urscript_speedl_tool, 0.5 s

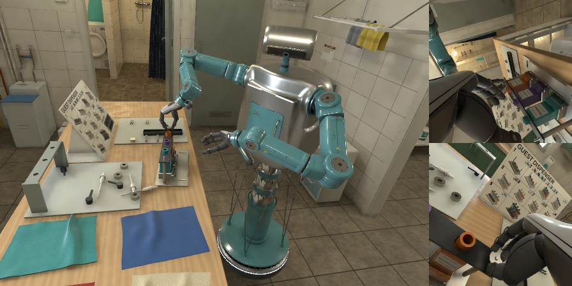R -177 594 1172, 0 100 0, -100 0 5, 14, tips 14 30 123, 24 59 125, 3 57 125. L 8 541 913, -88 47 -3, 5 2 -100, 59, tips 15 -10 125, 24 -84 126, 7 -84 126. Base. Camera 740, 4 49 87, 100 -8 0

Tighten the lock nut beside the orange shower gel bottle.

speedl(in_tool([-0.001, -0.001, -0.002, 0.01, -0.01, 0.47]), a=5) # right
rq_move(254) # right
set_thumb([0.000, 0.000, 0.000]) # right
set_index([0.000, 0.000, 0.000]) # right
set_middle([0.000, 0.000, 0.000]) # right
speedl(in_tool([0.000, 0.000, 0.000, 0.00, 0.00, 0.00]), a=5) # left
rq_move(97) # left
set_thumb([0.000, 0.000, 0.000]) # left
set_index([0.000, 0.000, 0.000]) # left
set_middle([0.000, 0.000, 0.000]) # left
set_base([0.000, 0.000, 0.000])
